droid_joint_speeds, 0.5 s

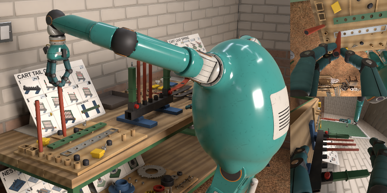R joints 70 81 -124 117 45 70 -10, 287 -174 961, 23 95 21, -23 -16 96, 126, tips 0 -75 146, 12 74 147, -12 74 147. L joints 115 92 -98 70 -71 100 -97, 444 538 1139, 0 0 -100, -13 -99 0, 2, tips 0 10 144, 12 -12 146, -12 -6 145. Torso joints 481. Base. Camera -721 1568 1523, 58 -77 -28, -80 -60 -1

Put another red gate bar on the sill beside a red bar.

[-0.01, -0.02, 0.00, -0.02, 0.01, 0.01, 0.00, 0.00, 0.000, 0.000, 0.000, 0.000, 0.000, 0.000, 0.000, 0.000, 0.000, 0.07, -0.15, 0.10, 0.41, 0.10, -0.01, 0.22, 1.00, 0.000, 0.000, 0.000, 0.000, 0.000, 0.000, 0.000, 0.000, 0.000, 0.004, 0.000, 0.000, 0.000]
